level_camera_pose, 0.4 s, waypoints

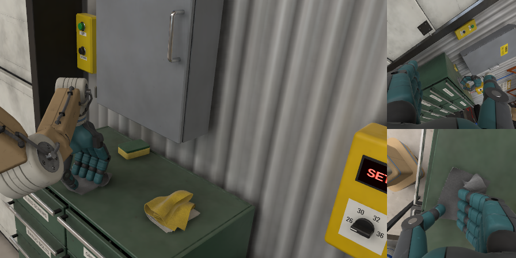R -273 604 967, 4 100 7, 46 -8 88, 29, tips 0 -29 180, 43 26 183, 14 26 183, -14 26 183, -43 26 183. L -847 534 1086, 89 3 46, 25 -87 -43, 156, tips 0 96 180, 43 -93 184, 14 -93 184, -14 -93 184, -43 -93 184. Camera 634, 4 40 92, 100 -9 0
R432651492504600507546492588029t500500500i500500500m500500500r500500500l500500500 L288633521589503546525413457156t500500500i500500500m500500500r500500500l500500500

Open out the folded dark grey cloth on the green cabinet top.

R433651495502600503546496589054t500485500i500508500m500508500r500508500l500508500 L288634521i500501500m500501500r500501500l500501500
